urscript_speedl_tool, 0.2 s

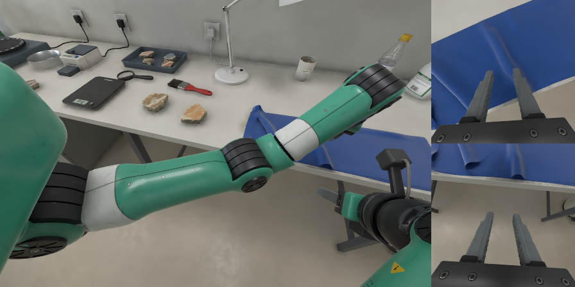R 262 366 158, 17 81 57, 96 0 -28, 34. L 313 366 342, 27 87 41, 84 0 -54, 34. Base. Head 80 50. Camera 559, 0 77 64, 100 0 0

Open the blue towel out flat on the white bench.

speedl(in_tool([0.000, 0.000, 0.000, 0.00, 0.00, 0.00]), a=5) # right
rq_move(147) # right
speedl(in_tool([0.005, -0.026, 0.008, 0.02, 0.02, -0.01]), a=5) # left
rq_move(146) # left
set_base([0.000, 0.000, 0.00])
set_head([0.00, 0.00])
